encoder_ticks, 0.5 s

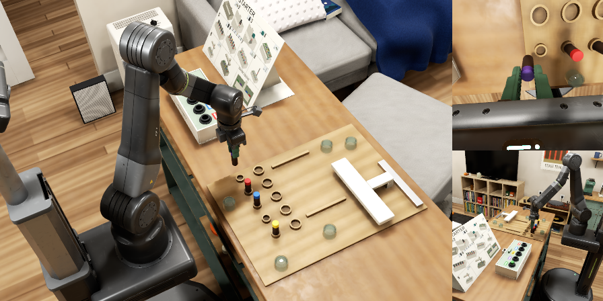R joints -32 34 106 0 40 33, 429 153 122, 0 0 -100, -1 -100 0, 18. Torso joints 506. Base. Camera 7 -916 1432, 23 62 -75, 90 -43 -8
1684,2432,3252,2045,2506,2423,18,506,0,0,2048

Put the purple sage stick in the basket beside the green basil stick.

1537,2458,3121,2048,2612,2567,0,506,0,0,2048
